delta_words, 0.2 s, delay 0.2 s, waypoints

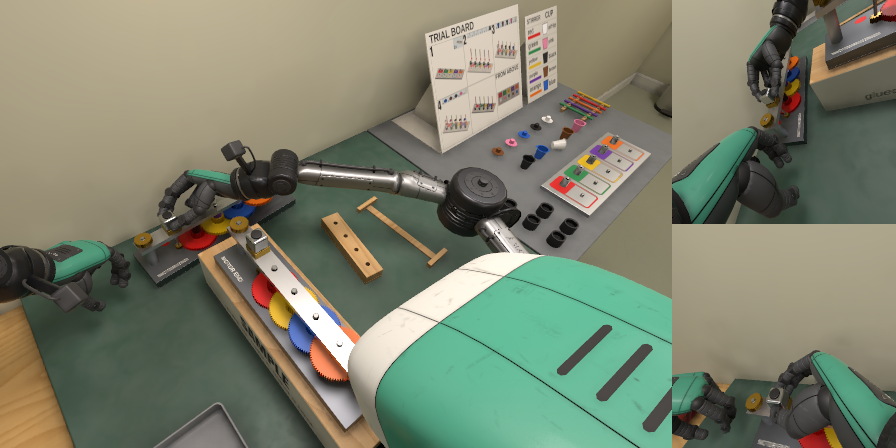R -254 520 451, -63 54 -55, -67 -2 74, 19, tips 16 28 124, 23 62 126, 7 62 125, -10 43 56, -22 42 51. L -328 562 320, 0 100 0, -26 0 -96, 32, tips 15 -23 124, 23 -70 125, 6 -70 126, -10 -41 66, -22 -40 59. Base. Camera 621, 6 75 66, 100 -8 0

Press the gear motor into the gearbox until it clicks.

R down 2 tipnear 1 tipright 1 close 14t504534485i497480492m499487494r500500500l501499501 L left 1 down 1 tipaway 0 open 1t500500500i500500500m500500499r500500499l500500500 B500500500
